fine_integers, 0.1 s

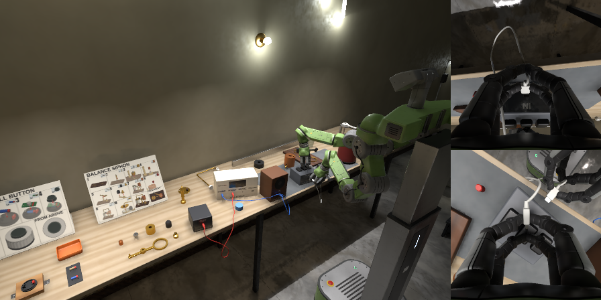R 568 47 115, -18 -12 -98, -57 82 0, 3, tips 18 -8 146, 18 11 146, -18 4 143, -18 -5 144. L 454 65 48, 34 -1 -94, 10 99 2, 0, tips 19 3 147, 18 -5 147, -18 -14 146, -18 13 146. Base. Camera -595 1356 1085, 77 -44 -45, -50 -87 -1
56757,4680,11494,8734,-27959,966,344,1839,-806,14642,1842,1138,14630,-1842,443,14350,-1842,-483,14351,45370,6522,4838,1497,27858,93,0,1920,315,14699,1842,-474,14663,-1842,-1419,14555,-1842,1329,14577,0,0,0

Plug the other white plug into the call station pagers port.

56425,4523,10149,8683,-27679,1036,0,1839,1497,13361,1842,-2201,12651,-1842,-2330,12661,-1842,2340,12664,45765,6779,4716,1493,27888,74,0,1873,-2127,13193,1842,2869,12385,-1842,1756,12812,-1842,-1851,12818,25,4,1
